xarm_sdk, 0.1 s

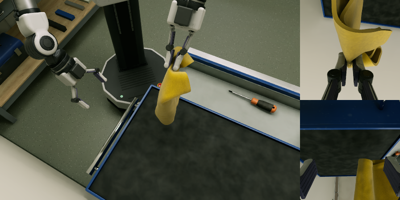R 660 -210 1117, 38 42 -83, -74 67 0, 96. L 761 12 1313, 50 -44 -75, 63 78 -4, 8. Camera 1087 -117 1766, -47 9 -88, 28 96 -5
right.set_servo_cartesian([659.9, -210.5, 1116.7, 179.9, 34.3, -131.9])
right.set_gripper_position(850)
left.set_servo_cartesian([760.6, 12.4, 1313.0, -176.7, 41.6, 143.3])
left.set_gripper_position(73)

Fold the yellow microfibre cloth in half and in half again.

right.set_servo_cartesian([660.0, -210.6, 1116.6, 179.9, 34.3, -131.9])
left.set_servo_cartesian([746.9, -5.0, 1307.7, -170.6, 40.7, 143.6])
left.set_gripper_position(42)
